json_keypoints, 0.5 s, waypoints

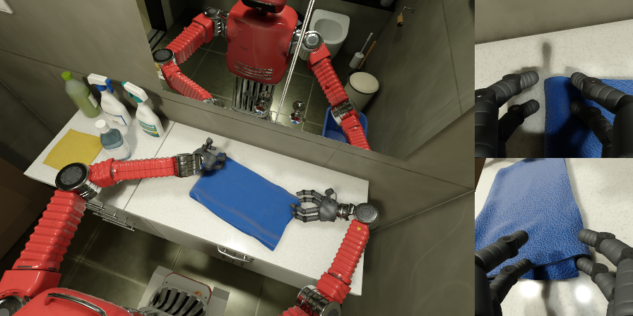R 632 -370 39, 7 87 -49, 91 -25 -32, 53, tips 18 -35 147, 18 34 146, -18 35 147, -18 -35 146. L 725 -6 40, 68 -21 -71, -26 -96 3, 34, tips 18 25 147, 18 -24 147, -18 -25 146, -18 27 146. Camera 257 -206 922, 48 11 -87, 32 -95 5
{"right": {"points": [623.9, -473.8, 98.0, 598.6, -360.2, 51.1, 665.4, -378.8, 27.3], "thumb": [18.5, -34.9, 146.7], "index": [18.4, 34.5, 146.5], "middle": [-18.4, 34.7, 146.8], "ring": [-18.4, -34.8, 146.3]}, "left": {"points": [643.7, 18.7, 124.9, 717.7, -32.0, 40.9, 731.8, 19.8, 39.2], "thumb": [18.5, 25.2, 146.5], "index": [18.4, -24.5, 146.6], "middle": [-18.4, -24.7, 146.3], "ring": [-18.4, 26.8, 145.8]}}

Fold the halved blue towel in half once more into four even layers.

{"right": {"points": [624.1, -473.7, 97.7, 598.4, -360.0, 51.0, 665.7, -378.7, 26.9], "thumb": [18.5, -35.1, 146.8], "index": [18.4, 34.8, 146.5], "middle": [-18.4, 35.8, 147.0], "ring": [-18.4, -35.1, 146.4]}, "left": {"points": [643.2, 17.3, 159.5, 716.8, -35.6, 75.3, 732.7, 22.7, 74.2], "thumb": [18.5, 27.8, 146.5], "index": [18.4, -28.5, 146.5], "middle": [-18.4, -27.9, 146.3], "ring": [-18.4, 28.5, 146.9]}}
